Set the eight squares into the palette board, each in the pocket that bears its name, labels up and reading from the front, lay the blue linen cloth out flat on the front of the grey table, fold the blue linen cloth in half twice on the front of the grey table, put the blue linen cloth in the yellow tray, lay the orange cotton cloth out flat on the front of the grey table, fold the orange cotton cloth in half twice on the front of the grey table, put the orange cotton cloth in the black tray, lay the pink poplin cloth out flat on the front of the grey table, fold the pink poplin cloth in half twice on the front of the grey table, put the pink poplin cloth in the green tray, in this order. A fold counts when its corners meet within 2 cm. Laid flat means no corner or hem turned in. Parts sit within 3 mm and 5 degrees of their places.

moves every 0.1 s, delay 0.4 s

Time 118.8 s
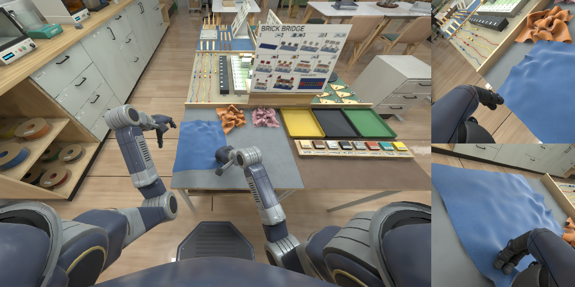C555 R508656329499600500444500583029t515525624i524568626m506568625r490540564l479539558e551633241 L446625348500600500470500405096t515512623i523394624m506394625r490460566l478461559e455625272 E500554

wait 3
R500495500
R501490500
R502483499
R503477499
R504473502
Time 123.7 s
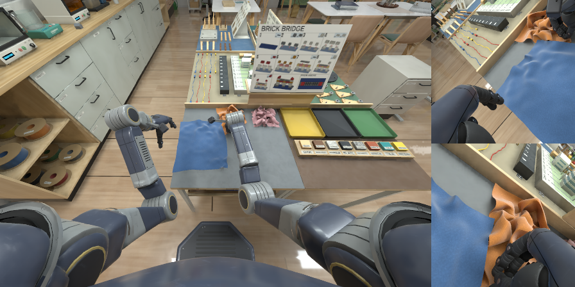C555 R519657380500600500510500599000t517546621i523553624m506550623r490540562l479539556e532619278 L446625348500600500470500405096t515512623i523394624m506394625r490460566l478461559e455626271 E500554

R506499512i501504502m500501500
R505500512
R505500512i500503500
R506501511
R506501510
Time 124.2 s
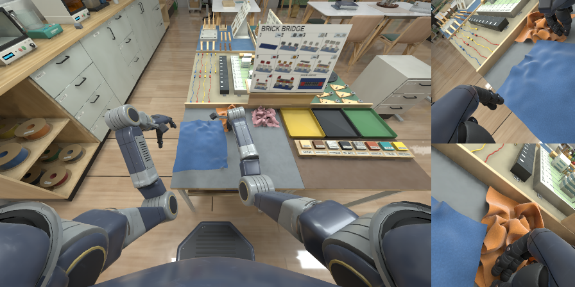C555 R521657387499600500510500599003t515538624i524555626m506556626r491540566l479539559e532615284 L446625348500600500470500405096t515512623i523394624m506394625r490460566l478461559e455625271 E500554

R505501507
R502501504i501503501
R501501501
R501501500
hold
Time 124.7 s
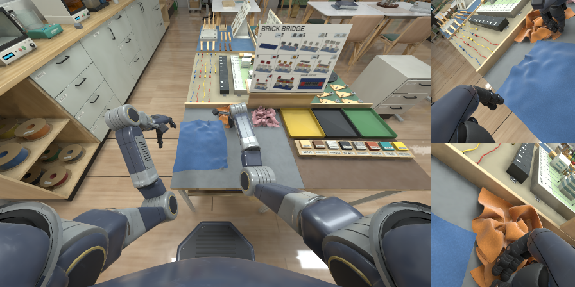C555 R524657393499600500510500599003t515538624i523556625m506556625r491540566l479539560e533611290 L446625348500600500470500405096t515512623i523394624m506394625r490460566l478461559e455626271 E500554

hold
R500486497i501504502
R500471495
R500461494i500499500
R500461490500499500500i499497499
R504471478500495500500
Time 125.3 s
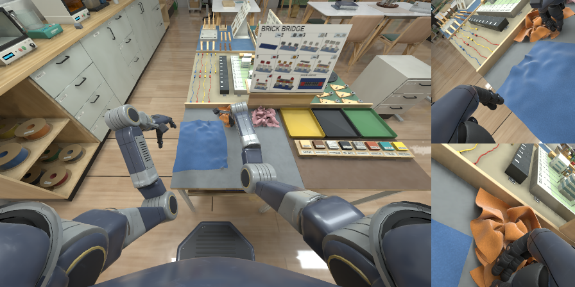C555 R524657395499600500510500599003t515538624i524555625m506556625r491540566l479539560e534610291 L446625348500600500470500405096t515512623i523394624m506394625r490460566l478461559e455626271 E500554

R508485466500490500500e501518480
R508493460500488500500
R507495459499488500500
R507498458499488500500
R507499457499488500500
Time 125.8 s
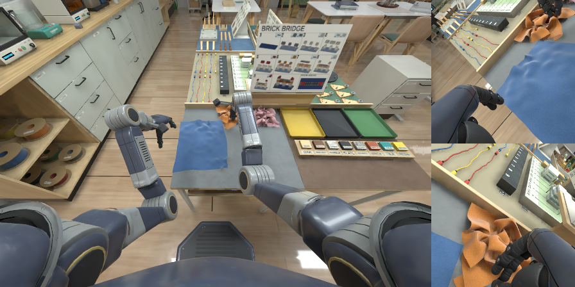C555 R525640389500600501507499600003t515538624i524556626m506556625r491540566l479539560e532612288 L446625348500600500470500405096t515512623i523394624m506394625r490460566l478461559e455625271 E500554

R508498457499488500500
R507497458499487500500
R499501458499487500500
R490505459499487500500
R482509462500488500500
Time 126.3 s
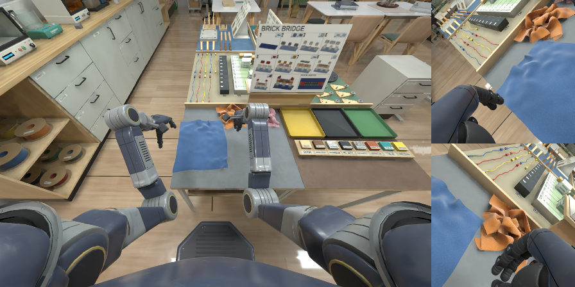C555 R528637367500600501485499599003t515538624i524556626m506556625r491540566l479539560e536623273 L446625348500600500470500405096t515512623i523394624m506394625r490460566l478461559e455625271 E500554

R477512465500488500500
R475514466499488500500
R476514468499488501500
R479512473499490501500
R485508480500493500500
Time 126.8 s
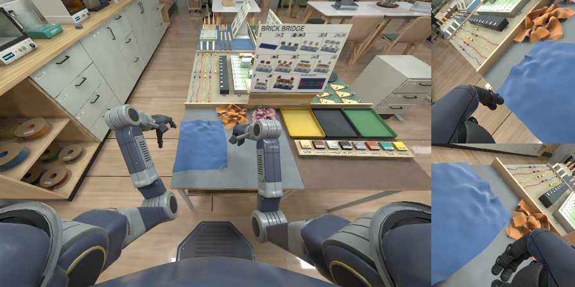C555 R526639345500600501462499593003t515538624i524556626m506556625r491540566l479539560e542630258 L446625348500600500470500405096t515512623i523394624m506394625r490460566l478461559e455625271 E500554

R492504488500496500500
hold
hold
hold
R494500500
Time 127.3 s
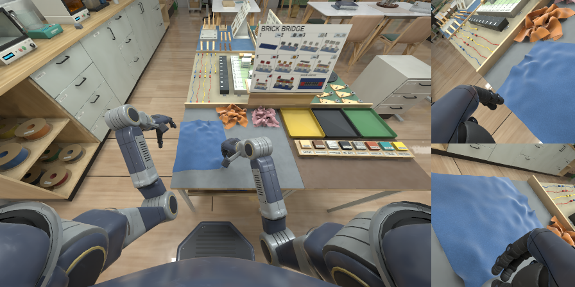C555 R514645330500600500445500584003t515538624i524556626m506556625r491540566l479539560e548632245 L446625348500600500470500405096t515512623i523394624m506394625r490460566l478461559e455625272 E500554

R486501499500501500500
R478502499500503500500
R472503499500503500500
R468504499500503500500
R467504499501504500500
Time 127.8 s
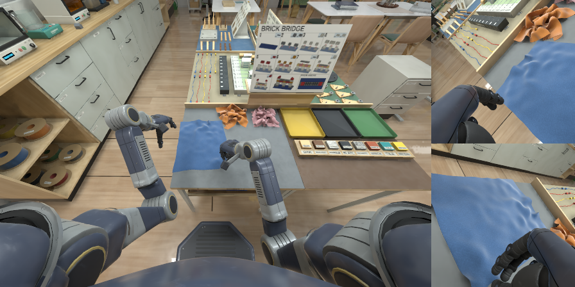C555 R512646329500600500444500583003t515538624i524556626m506556625r491540566l479539560e548632245 L446625348500600500470500405096t515512623i523394624m506394625r490460566l478461559e455625272 E500554

R468505497501504500500
R470506496500504500500
R478513496
R488520498
R496518499
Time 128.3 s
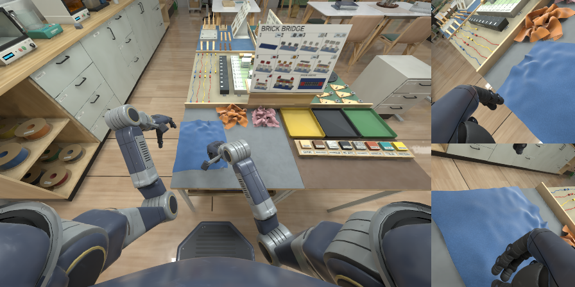C555 R497648329500600500449500586003t515538624i524556626m506556625r491540566l479539560e545632248 L446625348500600500470500405096t515512623i523394624m506394625r490460566l478461559e455625272 E500554

R501511499
R502505499
hold
hold
R501500498
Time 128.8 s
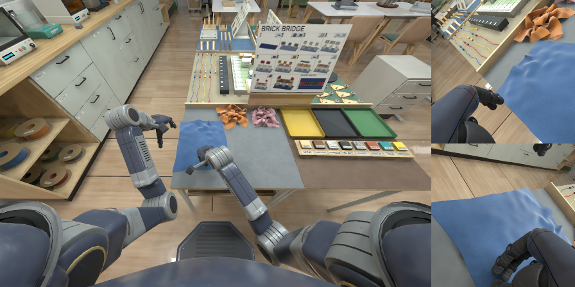C555 R487655328500600500452500588003t515538624i524556626m506556625r491540566l479539560e544632248 L446625348500600500470500405096t515512623i523394624m506394625r490460566l478461559e455625272 E500554

R502500495
R502500491i500499499
R501500487
R501501486
R502501486i500501500
R502502485
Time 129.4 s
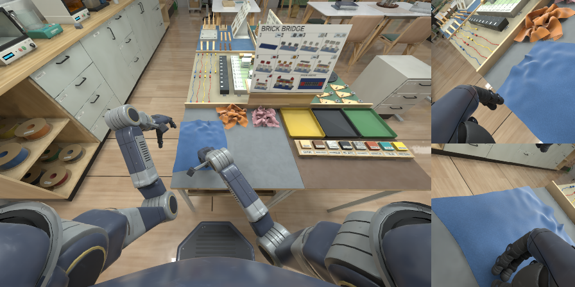C555 R487657328500600500452500588003t515538624i524556626m506556625r491540566l479539560e546632247 L446625348500600500470500405096t515512623i523394624m506394625r490460566l478461559e455625272 E500554

R502502484
R503502483
R503502483t500498501
R502501484
R502501485500500500500t500497501
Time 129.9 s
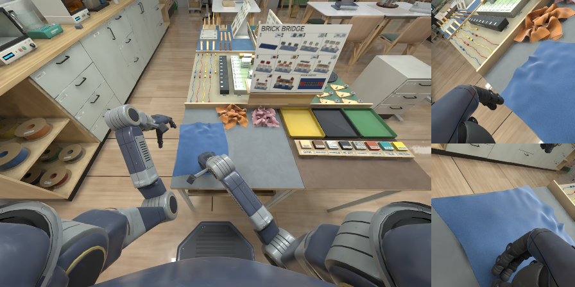C555 R488657321500600500452500588002t515539624i524556625m506556625r491540566l479539560e549633243 L446625348500600500470500405096t515512623i523394624m506394625r490460566l478461559e455625272 E500554

R502501486
R503501488t500497501
R502501491t500496501
R501502494
hold
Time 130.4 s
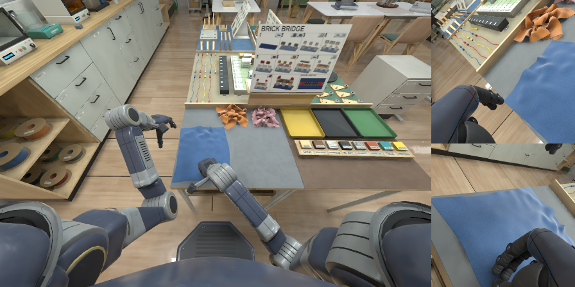C555 R489657313500600501452499588002t515539624i524556625m506556625r491540566l479539560e554633238 L446625348500600500470500405096t515512623i523394624m506394625r490460566l478461559e455625272 E500554

Rt501497500
hold
hold
R501487498t501497501
R502472500t501501500m500498499
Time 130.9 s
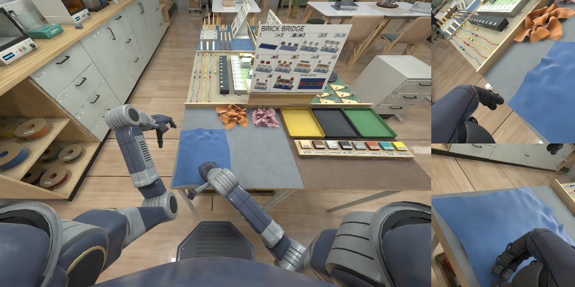C555 R490657309500600501452499588003t515538624i524556625m506556625r491540566l479539560e557632236 L446625348500600500470500405096t515512623i523394624m506394625r490460566l478461559e455625272 E500554

R506468510t500508497i499498499m500496498r500500498l500500498
R511475520t499502500i500500501m500501500r499500500l500499500
R516486527m500502501l500500501
R520496532r500500501l500500501
R522501535
R521503537
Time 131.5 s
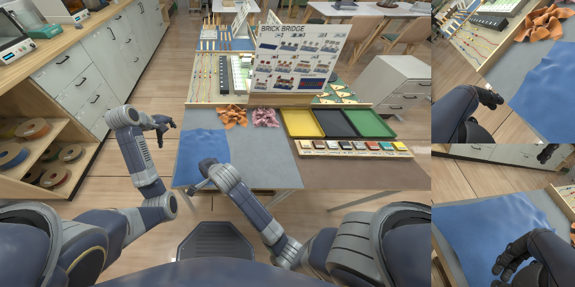C555 R491648311500600501452499588001t516539624i523556625m506554624r491540566l479539559e553633239 L446625348500600500470500405096t515512623i523394624m506394625r490460566l478461559e455625272 E500554

R520503538e485497518
R520502537
R517500531
R514499524
R508499513
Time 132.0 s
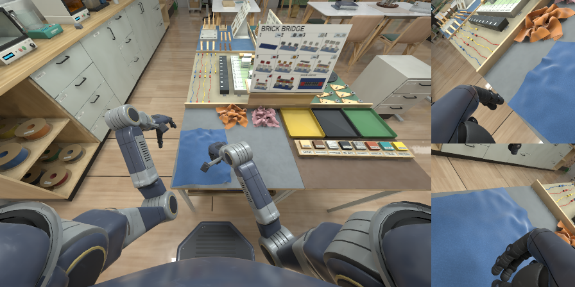C555 R501645329500600500452500588003t515538625i524556626m506556625r490540566l479539560e546632247 L446625348500600500470500405096t515512623i523394624m506394625r490460566l478461559e455625272 E500554

R503499503
hold
hold
R502503498
R504507497
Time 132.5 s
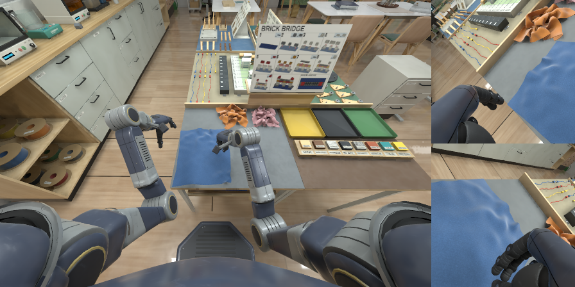C555 R509646344500600500452500588003t515538625i524556626m506556625r490540566l479539560e541630256 L446625348500600500470500405096t515512623i523394624m506394625r490460566l478461559e455625271 E500554

R508512496
R509515497
R507517498
R504517500
R502513499
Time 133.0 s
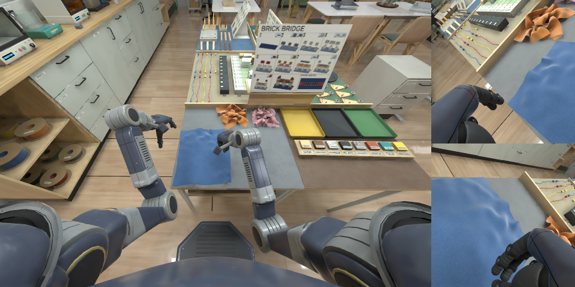C555 R510647343500600500452500588003t515538625i524556626m506556625r490540566l479539560e542630255 L446625348500600500470500405096t515512623i523394624m506394625r490460566l478461559e455625271 E500554

R501508498
R500504498
hold
Ri500500499
hold
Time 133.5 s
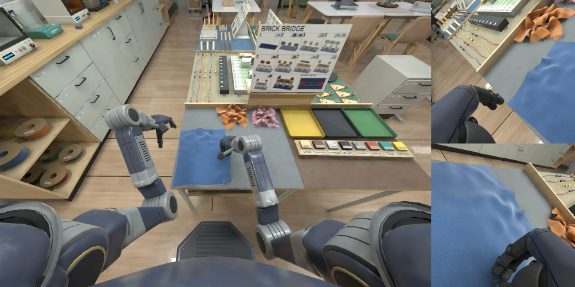C555 R513656343500600500452500588003t515538625i524556626m506556625r490540566l479539560e545631251 L446625348500600500470500405096t515512623i523394624m506394625r490460566l478461559e455625272 E500554

Rt501499500
R501500498
R503500497
R506500494
R509500492
R511500492
R512500493
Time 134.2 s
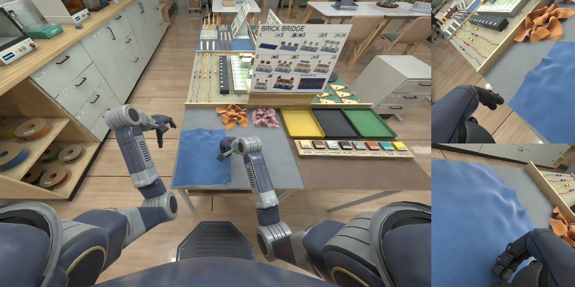C555 R513657342500600500452500588003t515538624i523556625m506556625r490540566l479539560e545632250 L446625348500600500470500405096t515512623i523394624m506394625r490460566l478461559e455625272 E500554

R513500494
R514500495
R514500496t500498500
R514500498
R513500498
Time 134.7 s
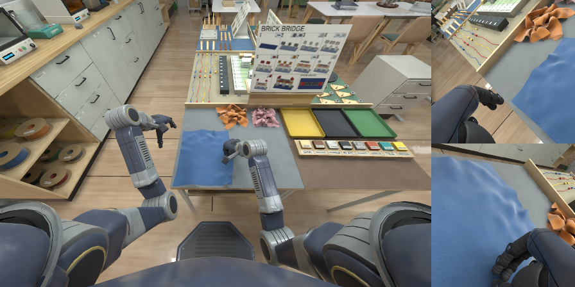C555 R518657339500600500452499588003t515538624i523556625m506556625r490540566l479539560e547632246 L446625348500600500470500405096t515512623i523394624m506394625r490460566l478461559e455625272 E500554

R511500497
R509500498
R507499498
Rt499499501m500501501
Rt499500501
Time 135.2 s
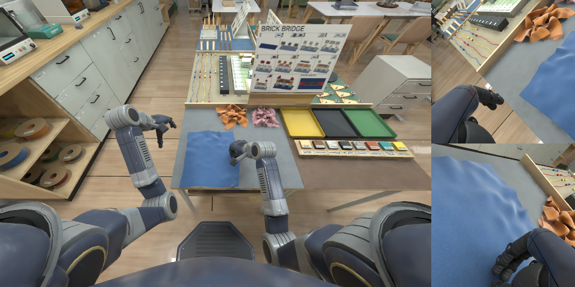C555 R525657338500600500452499588003t515537624i523556625m506555625r490540566l479539560e549632244 L446625348500600500470500405096t515512623i523394624m506394625r490460566l478461559e455625272 E500554

hold
hold
R500487500m500500499
R501473501
R502465503500501500500
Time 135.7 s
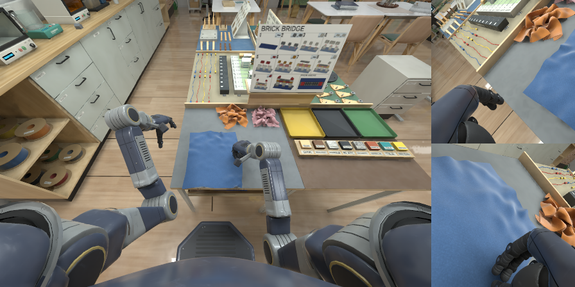C555 R528657337500600500452500588004t515537625i523556625m506556626r490540566l479539560e549632243 L446625348500600500470500405096t515512623i523394624m506394625r490460566l478461559e455625272 E500554

R505465506500502500500
R509473510500507500500
R512483513500512500500t500501499
R514488515500514500500
R516489516500514500500
